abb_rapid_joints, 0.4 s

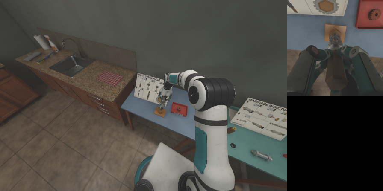R joints -36 42 88 0 50 167, 551 353 263, 0 0 -100, -66 -75 0, 27, tips 0 -20 146, 21 -9 148, 12 20 148, -12 17 147, -18 -6 146. Torso joints 903. Base. Camera 5 230 982, 52 33 -79, 54 -84 0
MoveAbsJ [-35.6,42.3,87.5,-0.2,50.0,166.8], vmax, fine, tool0;
g_MoveTo 26.7;
Set_thumb [0.0,-20.4,145.9];
Set_index [20.9,-8.6,147.8];
Set_middle [12.3,19.6,147.8];
Set_ring [-12.2,16.5,146.9];
Set_little [-18.5,-6.0,146.3];
Set_torso [902.6];
Set_base [0.0,0.0,0.0];

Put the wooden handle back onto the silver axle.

MoveAbsJ [-35.4,42.2,87.7,0.2,50.1,150.0], vmax, fine, tool0;
g_MoveTo 33.3;
Set_thumb [0.0,-25.7,145.3];
Set_index [26.4,-9.2,146.7];
Set_middle [16.5,23.1,146.9];
Set_ring [-15.2,21.2,146.2];
Set_little [-24.3,-7.2,145.9];
